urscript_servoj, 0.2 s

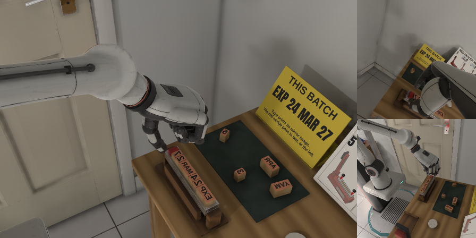R joints -17 -18 130 -27 39 18, 499 116 865, 0 0 -100, 100 1 0, 18, tips 22 38 176, 22 93 177, 9 62 104, -14 57 92, -30 56 83. Torso joints 306. Base. Camera 228 -416 1528, 33 63 -71, 88 -47 0
servoj([-0.2932, -0.3228, 2.2776, -0.4791, 0.6785, 0.3085])
rq_move(220)
set_thumb([0.022, 0.038, 0.176])
set_index([0.022, 0.093, 0.177])
set_middle([0.009, 0.062, 0.104])
set_ring([-0.014, 0.057, 0.092])
set_little([-0.030, 0.056, 0.083])
set_torso([0.306])
set_base([0.000, 0.000, 0.0000])

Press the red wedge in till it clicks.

servoj([-0.2925, -0.3207, 2.2864, -0.4805, 0.6654, 0.3176])
rq_move(223)
set_thumb([0.021, 0.038, 0.176])
set_index([0.022, 0.093, 0.178])
set_little([-0.030, 0.056, 0.084])
